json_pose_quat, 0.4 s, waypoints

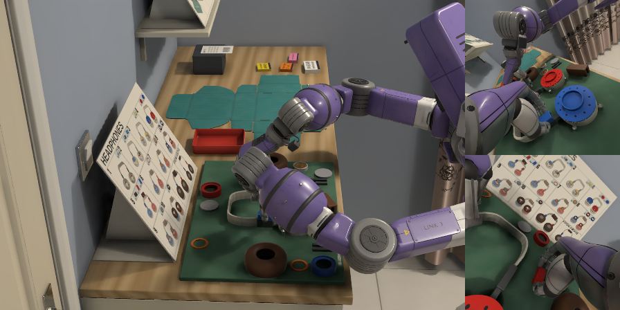R 629 -115 30, 1 -9 -100, 100 -1 2, 31, tips 15 23 125, 24 69 125, 6 69 126, -10 43 56. L 591 63 50, 0 -5 -100, 6 100 -5, 13, tips 15 -34 124, 23 -63 125, 6 -61 125, -10 -43 55. Base. Camera 537 1467 988, 8 -87 -48, -100 -8 -3
{"right": {"position": [0.629, -0.115, 0.030], "rotation": [0.035, 0.711, 0.702, -0.025], "gripper": 0.031, "thumb": [0.015, 0.023, 0.125], "index": [0.024, 0.069, 0.125], "middle": [0.006, 0.069, 0.126], "ring": [-0.010, 0.043, 0.056]}, "left": {"position": [0.591, 0.063, 0.050], "rotation": [0.001, 0.032, 0.999, -0.025], "gripper": 0.013, "thumb": [0.015, -0.034, 0.124], "index": [0.023, -0.063, 0.125], "middle": [0.006, -0.061, 0.125], "ring": [-0.010, -0.043, 0.055]}, "base": [0.000, 0.000, 0.000]}

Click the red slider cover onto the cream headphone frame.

{"right": {"gripper": 0.017, "thumb": [0.016, 0.038, 0.121], "index": [0.023, 0.061, 0.124], "middle": [0.006, 0.062, 0.123], "ring": [-0.010, 0.042, 0.056]}, "left": {"position": [0.590, 0.063, 0.047], "rotation": [0.001, 0.040, 0.999, -0.025], "gripper": 0.000, "thumb": [0.016, -0.046, 0.120], "index": [0.023, -0.057, 0.124], "middle": [0.006, -0.055, 0.122], "ring": [-0.010, -0.043, 0.056]}}
